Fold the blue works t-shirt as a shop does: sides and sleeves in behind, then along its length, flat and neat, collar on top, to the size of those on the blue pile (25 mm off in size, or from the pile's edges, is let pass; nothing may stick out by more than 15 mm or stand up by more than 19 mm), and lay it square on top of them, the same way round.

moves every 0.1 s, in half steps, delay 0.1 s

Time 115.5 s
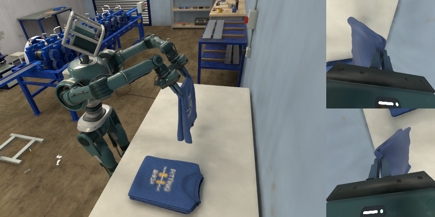C535 R512649483555582484421558522008e425609443 L526649531555582484579443478007e470616609

B502460500
B501460500
B501461500
B501461500
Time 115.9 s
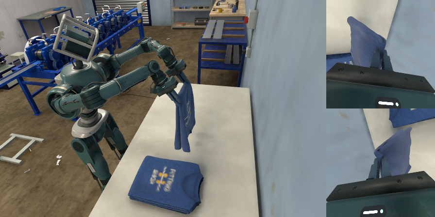C535 R508649466555582484421558522008e421609426 L522649514555582484579443478007e466616592

B502461500
B502461500
B502462500
B501462500
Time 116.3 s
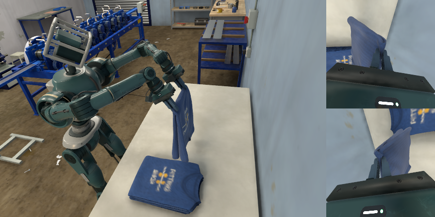C535 R504649449555582484421558523008e417609409 L518649497555582484579443478007e462616575

B501463500
B501464500
B502466500
B502467500
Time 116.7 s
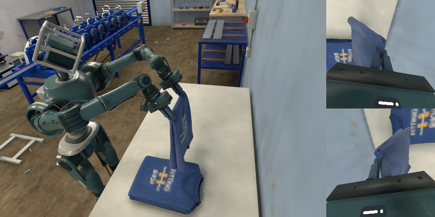C535 R500649433555582484421558523008e413609393 L514649481555582484579443478007e458616559

B501468501
B501469501
B501471500
B501473500
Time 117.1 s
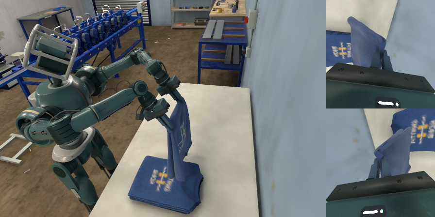C535 R497649420555582484421558522008e409609379 L510649468555582484579443478007e455616546

B501475500
B501476500
B501478500
B501480500
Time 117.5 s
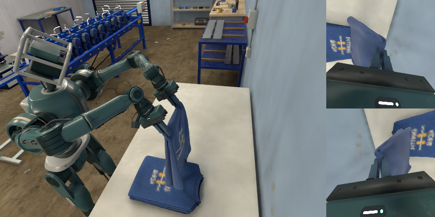C535 R494649409555582484421558522008e407609368 L508649457555582484579443478007e452616535

B501482500
B500484500
B500486500
B500488500
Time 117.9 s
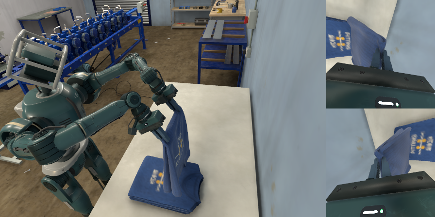C535 R492649401555582484421558522008e405609360 L506649449555582484579443478007e450616527

B501490500
B501493500
B500495500
hold
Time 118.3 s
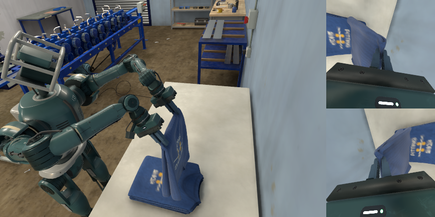C535 R491649396555582484421558522008e404609356 L505649444555582484579443478007e449616522

R498498501
hold
hold
hold
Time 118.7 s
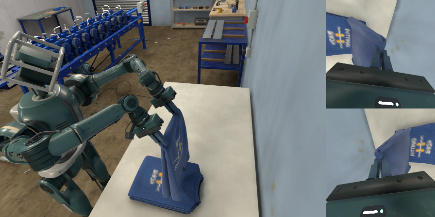C535 R491649396555582484421558522008e403609355 L505649444555582484579443478007e449616522

hold
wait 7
R502500499 L502500499
R512500497499500496500 L514500495499500496500
R526500492498500494500 L526500492498500494500
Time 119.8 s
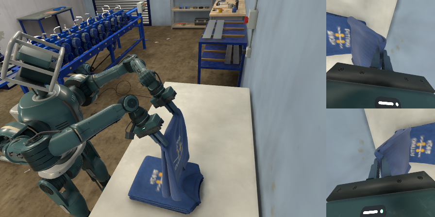C535 R491649396555582484421558522008e404609355 L505649444555582484579443478007e449616522

R535500488497500492500 L535500491497500492500
R541500486498500489500 L540500487498500489500
R546500486497502488500 L546500486497500488500
R548500485495500486500 L549500483497500488500
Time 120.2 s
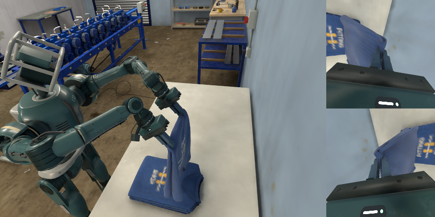C535 R498649394560578483425562521008e405611357 L512649442560578483575438479007e450617519

R552500484495500486500 L552498484495500486500
R556500483497500485500 L554498483496500483500
R558498482496500483500 L556500483496500483500
R558498482496500483500 L558500482496502483500e504506473
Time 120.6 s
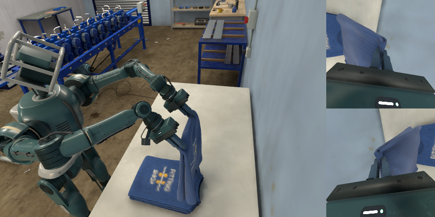C535 R510649390568571481432570520008e409614360 L523649438567571481569430481007e451620514

R558498482496500483500 L558500482496500483500
R558500482496500483500 L559498484496500483500
R560504481495500482500 L561504483495500482500
R563510482495500482500 L561508483495500482500
